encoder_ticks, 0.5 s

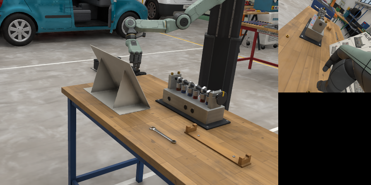R joints 63 45 45 38 -92 -92, 479 -500 990, 0 2 -100, 87 50 1, 18, tips 19 31 149, 20 82 150, 8 53 90, -13 48 79. Torso joints 801. Base. Camera 2387 -58 1549, -92 -20 -35, -23 97 7
2760,2559,2561,2475,998,1005,18,19,31,149,20,82,150,8,53,90,-13,48,79,801,0,0,2048

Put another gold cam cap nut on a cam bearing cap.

2781,2593,2482,2469,1023,953,18,19,31,149,20,82,150,8,52,89,-13,49,79,801,0,0,2048
